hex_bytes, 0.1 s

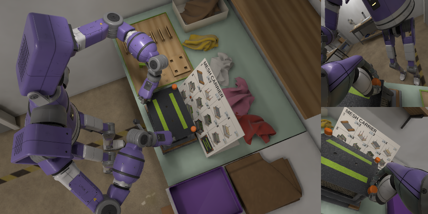R -44 1226 290, 0 100 0, 98 0 19, 17, tips 14 30 124, 24 61 126, 6 63 125, -10 42 56. L -131 1226 514, 0 100 0, 55 0 84, 17, tips 16 -31 124, 24 -63 125, 5 -63 125, -10 -42 56. Base. Camera 1414, -5 94 35, 100 5 0

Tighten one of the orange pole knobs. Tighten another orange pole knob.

7FF7F97FE8047F4AA0FA880080080080080080080080080080080080080080080080E7FDA8CF9C7EF7FC8008008008008008008008007F4801800800800
